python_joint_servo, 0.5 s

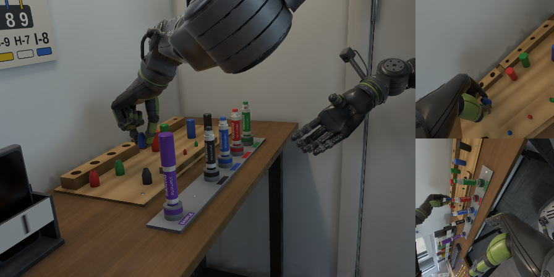R joints -22 11 -36 109 51 -36 75, 233 113 833, -6 100 8, 61 10 -79, 96, tips 15 -12 123, 21 106 124, 4 106 125, -13 107 122, -28 104 102. L joints 18 51 -34 98 23 -59 51, 490 349 808, 1 0 -100, -97 -24 -1, 4, tips 15 -35 124, 15 -63 125, 6 -45 63, -10 -42 56, -22 -41 51. Torso joints 476. Camera -161 775 1045, 70 -65 -30, -70 -71 -6
right.servo_j([-0.377, 0.199, -0.629, 1.903, 0.883, -0.631, 1.309])
right.gripper.move(0.096)
right.move_thumb(0.015, -0.012, 0.123)
right.move_index(0.021, 0.106, 0.124)
right.move_middle(0.004, 0.106, 0.125)
right.move_ring(-0.013, 0.107, 0.122)
right.move_little(-0.028, 0.104, 0.102)
left.servo_j([0.307, 0.888, -0.602, 1.714, 0.406, -1.028, 0.885])
left.gripper.move(0.004)
left.move_thumb(0.015, -0.035, 0.124)
left.move_index(0.015, -0.063, 0.125)
left.move_middle(0.006, -0.045, 0.063)
left.move_ring(-0.010, -0.042, 0.056)
left.move_little(-0.022, -0.041, 0.051)
torso.move(0.476)

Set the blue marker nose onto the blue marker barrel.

right.servo_j([-0.376, 0.200, -0.630, 1.899, 0.887, -0.627, 1.306])
left.servo_j([0.283, 0.969, -0.585, 1.949, 0.420, -1.185, 0.981])
left.gripper.move(0.000)
left.move_thumb(0.016, -0.044, 0.121)
left.move_index(0.016, -0.055, 0.123)
left.move_little(-0.021, -0.041, 0.051)
torso.move(0.477)
